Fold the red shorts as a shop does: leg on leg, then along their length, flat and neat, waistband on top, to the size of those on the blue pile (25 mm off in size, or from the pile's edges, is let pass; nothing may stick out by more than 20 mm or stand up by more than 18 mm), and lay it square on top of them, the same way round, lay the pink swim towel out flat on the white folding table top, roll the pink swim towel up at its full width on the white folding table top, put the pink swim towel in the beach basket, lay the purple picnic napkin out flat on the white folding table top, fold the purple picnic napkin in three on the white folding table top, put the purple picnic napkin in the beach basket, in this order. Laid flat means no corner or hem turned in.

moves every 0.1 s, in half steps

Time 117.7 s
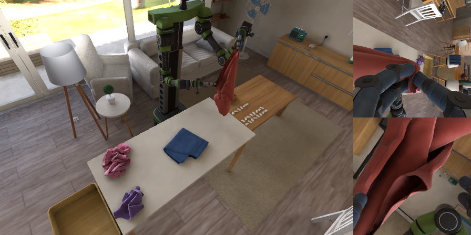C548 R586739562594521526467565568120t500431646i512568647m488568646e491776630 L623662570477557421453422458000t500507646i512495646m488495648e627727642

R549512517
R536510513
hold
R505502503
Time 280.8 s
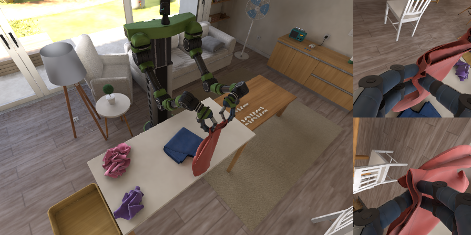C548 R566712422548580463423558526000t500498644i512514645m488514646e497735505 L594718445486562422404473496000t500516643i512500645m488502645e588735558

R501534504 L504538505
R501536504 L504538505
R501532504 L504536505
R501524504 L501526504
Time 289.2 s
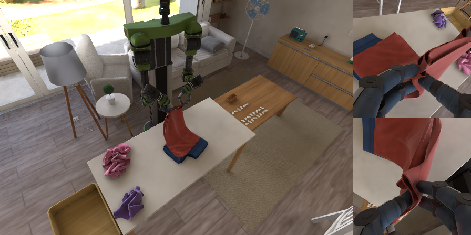C548 R502753498533593513408529526000t500498644i512514645m488514646e460774549 L530759521479561424404471503000t500516643i512500645m488502646e547776638

L507504505
hold
hold
hold
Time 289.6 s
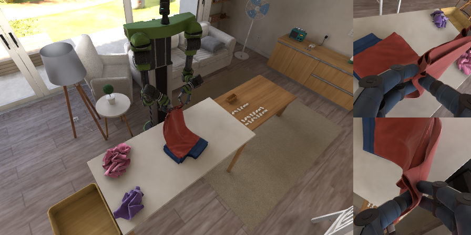C548 R502753498533593513408529526000t500498644i512514645m488514646e460774549 L530759521479561424404471503000t500516643i512500645m488502646e547776638

hold
hold
hold
hold
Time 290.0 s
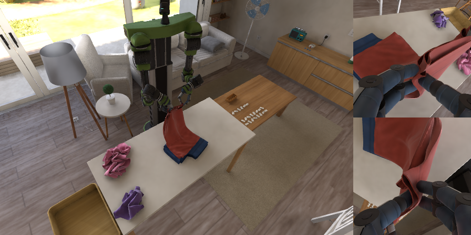C548 R502753498533593513408529526000t500498644i512514645m488514646e460774549 L530759521479561424404471503000t500516643i512500645m488502646e547776638

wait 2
R501514502497500500500 L505516506506498498500
R501528502494500499500 L502528509510496497500
R501538504490502500500 L499538511515494496500
R501542504489502499500 L497540512516494495500
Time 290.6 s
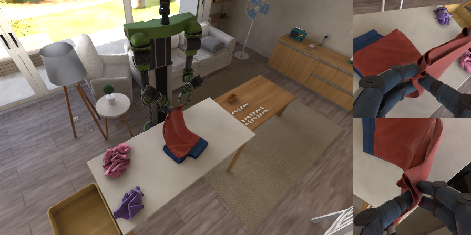C548 R502756498533594511408530525000t500498644i512514645m488513646e459775553 L530762522481565426404472500000t500516643i512500645m488502646e547776639

R502544506487502500500 L497542512518494494500
R502544503487502500500 L499540511518494494500
R509540498484502500500 L505538506515494496500
R515534493480504500500 L510534500511494501500
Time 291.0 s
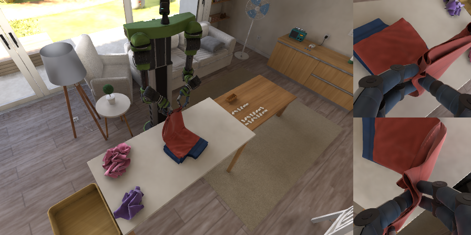C548 R502763498534594503408532524000t500498644i512514645m488513646e457776563 L529768523486572432403475494000t500516643i512500645m488501646e548776640

R520530490477504500500 L515530496507494502500
R524528489477504500500 L516528495507492502500
R526530487476504499500 L518528494505492503500
R527530486477504500500 L518528494505492503500
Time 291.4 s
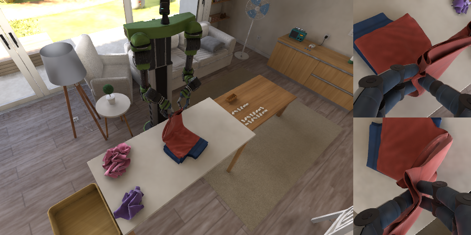C548 R504767496534594493409535522000t500498644i512514645m488513646e455777570 L530771522487574433404474490000t500516643i512500645m488501646e548776640

R530526484483500501500 L521524491502492503500
R534518478492498503500 L527518489498490501500
R535514477498496504500 L530514486497490500500
R537510476501494504500 L530512484494488499500
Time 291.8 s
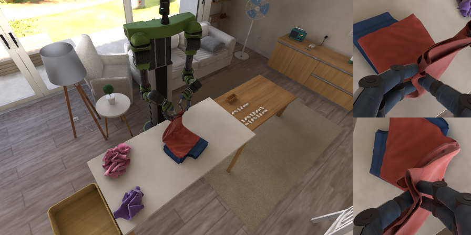C548 R509771492533593485409536519000t500498644i512514645m488513646e454777570 L534775520490574433405473485000t500516643i512500645m488501646e548776640

R537510476502494506500 L532510482494488499500
R537508476502492506500 L530510484494488499500
R537508476502492506500 L532510485494490499500
R537510476502492506500 L530510484494490499500
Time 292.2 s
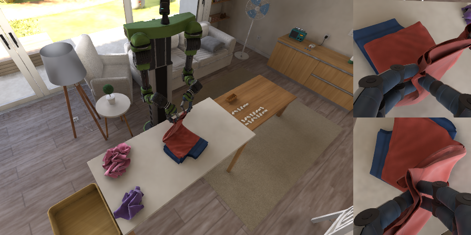C548 R515772488531594487407532516000t500499644i512514645m488513646e458776564 L538776516494572430406473480000t500516643i512500645m488501646e547776639

R538512477 L530512484497488500500
R537514479501496504500 L530516484501488502500
R535516480501496504500 L530518484503488500500
R532518480502496506500 L532518482504488502500
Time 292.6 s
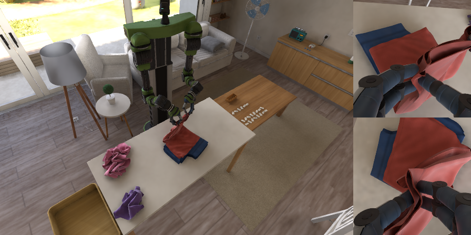C548 R520774484529595489406530514000t500499644i512514645m488513646e461776558 L542778513498571430408472474000t500516643i512500645m488501646e547776638

R532518480 L532516482504488502500
R534518478501498504500 L532518482506488501500
R534516478501496504500 L533518484504488499500
R534518478502496506500 L532518482504488499500
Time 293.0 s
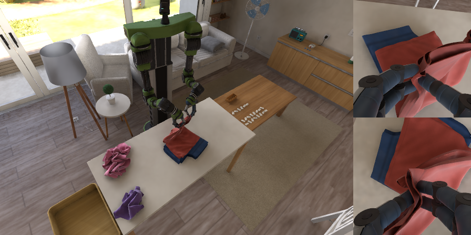C548 R525777480526596490405528513000t500499644i512514645m488513646e464775554 L546780510502573431409472468000t500516643i512500645m488501646e548776635

R532518480 L532518482503488500500
R532518480501498504500 L532518482504488502500
R531520481501498504500 L530522484507490502500
R528524481502498506500 L529524485510490503500
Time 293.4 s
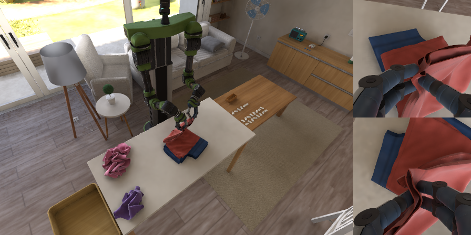C548 R530780476524597492404525511000t500499644i512514645m488513646e467774550 L551783506506574433412473461000t500516643i512500645m488501646e548777632

R526528482502498506500 L529526485512492503500
R526528482502500506500 L527530486514492504500
R526528482502500506500 L528528483514492504500
R528528483 L526528485514492504500
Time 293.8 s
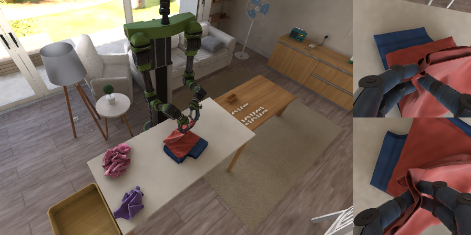C548 R534784473521598494403522511000t500499644i512514645m488513646e470772547 L555786503508578438414474456000t500516643i512500645m488501646e550777627

R528526483501498504500 L529528485514492504500
R526528485501498504500 L529528485514492504500
R525528483502498506500 L529528485514492504500
R526528482502500506500 L529528485514492504500
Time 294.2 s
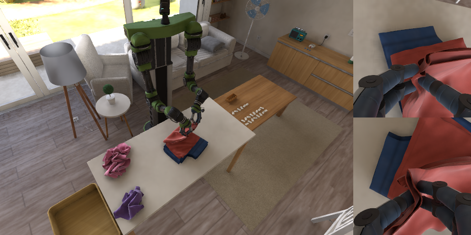C548 R538789470518598495402519511000t500499644i512514645m488513646e472771544 L559791500508583445417475450000t500516643i512500645m488501646e551777621

R526528482502500506500 L527528486514492504500
R526528485502500506500 L527528486514492504500
R523530484 L524530486511492504500
R522532485501500504500 L523530487511492504500
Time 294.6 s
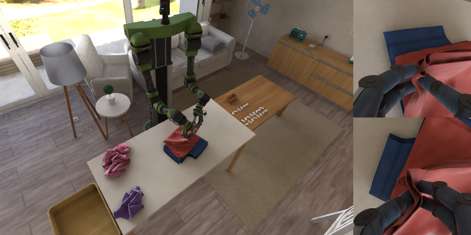C548 R542794467515599497402515511000t500499644i512514645m488513646e475769541 L563795497508587452420477444000t500516643i512500645m488501646e553776616

R522532485501500504500 L521534488511494504500
R520532487502500506500 L521534488511494504500
R520534487 L523536490511494504500
R520534487502498506500 L523536490510494503500
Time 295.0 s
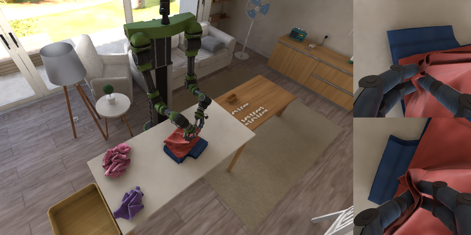C548 R546799465512599498401512511000t500499644i512514645m488513646e478768538 L566801495508590457423478440000t500516643i512500645m488501646e554776612

R522534485 L523534490510494503500
R520534487501498504500 L521536491510494503500
R520534487501500504500 L520534490511492504500
R519532485502500506500 L521534488511492504500
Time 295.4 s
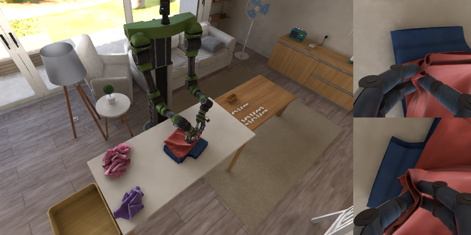C548 R549805462510600500401510511000t500499644i512514645m488513646e480766536 L569806492508592462425480437000t500516643i512500645m488501646e556775608

R520534487502500506500 L521534488512494503500
R520534487502500506500 L521534488511494504500t500472485
R517532489 L519534492510494503500
R515530490501500504500 L518532494
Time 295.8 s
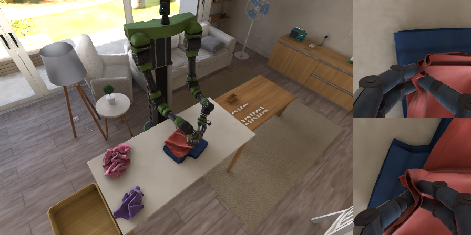C548 R552810460507600501401506511000t500499644i512514645m488513646e483764533 L572811490507595469428483433000t500516643i512500645m488501646e558774604

R513528490 L516530495506496501500
R511528491502500503500 L516530495506496501500
R511530491502500503500 L515532493507496502500
R513526490 L515530493
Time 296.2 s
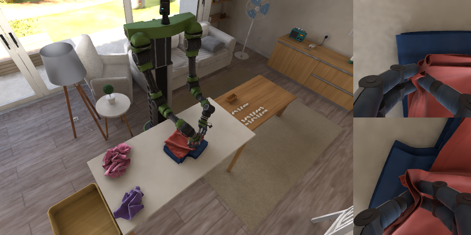C548 R554815458505600503401505511000t500499644i512514645m488513646e485762530 L574816488507596472429484431000t500516643i512500645m488501646e559773601

R508520494500498503500 L513522497
R505510496 L508514501
hold
R500500500500500500500
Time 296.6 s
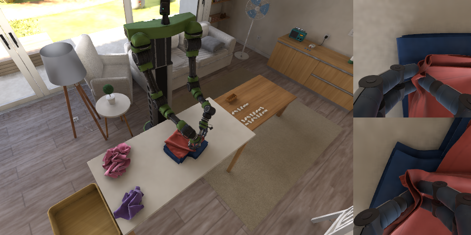C548 R555817458504600503401504510000t500499644i512514645m488513646e487761529 L575818487506596473430485430000t500516643i512500645m488501646e559772599

hold
hold
hold
R502504496 L504506502
R507508492 L507510499
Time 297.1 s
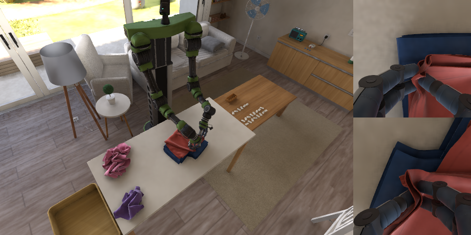C548 R555817458504600503401504511000t500499644i512514645m488513646e487760529 L575819487506596473430485430000t500516643i512500645m488501646e559772599

R509510488 L509514498
R510510487 L510514497
R510510487 L510516497
R510510487 L510516497
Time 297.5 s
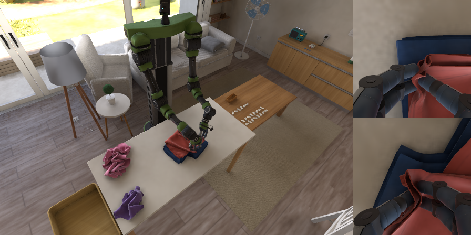C548 R557819456504600504401504511000t500499644i512514645m488513646e489759527 L576820486506596473430485430000t500516643i512500645m488501646e560772598

R510510487 L510516497
R509510488 L512516499
hold
R503504495
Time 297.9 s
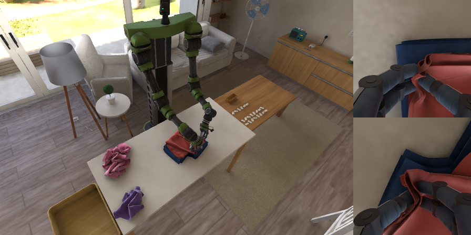C548 R558820454504600504401504511000t500499644i512514645m488513646e490757525 L577822485506596473430485430000t500516643i512500645m488501646e561771597

hold
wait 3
Rt500526481i500478490 Li500521487m500522486
Rt500516489i500485494m500485493 Lt500480491i500511493m500512492
Rt500494498i500499499m500500498 Lt500497499i500491499m500490499
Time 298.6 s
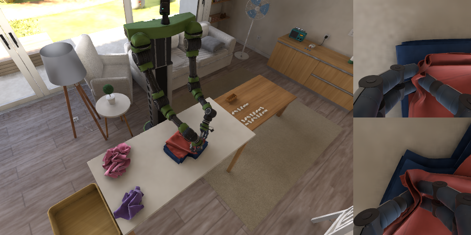C548 R559821454504600504401504511000t500498644i512514645m488513646e490756524 L578823485506596473430485430000t500516643i512500645m488501646e561771597

Rt500478502i500509501m500510501 Lt500509502i500477501m500478501
Rt500476502i500512501m500513501 Lt500511502i500475501m500474501
Rt500477502i500513502m500514502 Lt500513503i500478502m500478501
Rt500490501i500506501m500506501 Lt500506501i500491500m500489500
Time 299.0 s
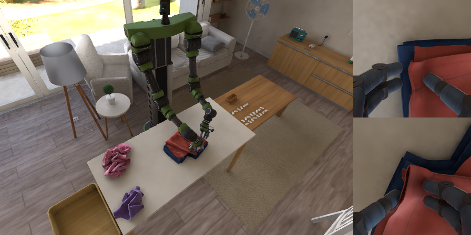C548 R558821453504600503401504511027t500478645i512522646m488522646e490756524 L578823485506596473430485430026t500523645i512480646m488481646e561771597

Rt500498500i500501500 Lt500501500i500498500m500497500
Lm500501500
R501500502t500507498i500495499m500495499
R504498499t500511497i500492498m500491498 L504500505
R506496498t500501500i500500501m500501500 L505498506
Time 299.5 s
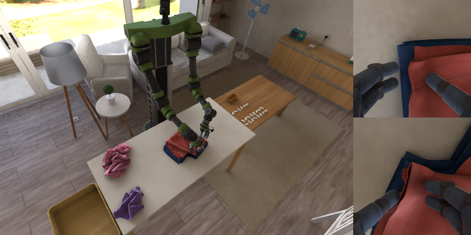C548 R559821453504600503401504511028t500477644i512522646m488522646e490756524 L578823485506596473430485430035t500527645i512474646m488475646e561771597

R507494499i500503501m500503501 L506496508
R506496501m500505501 L503496508
Rt500497501
hold
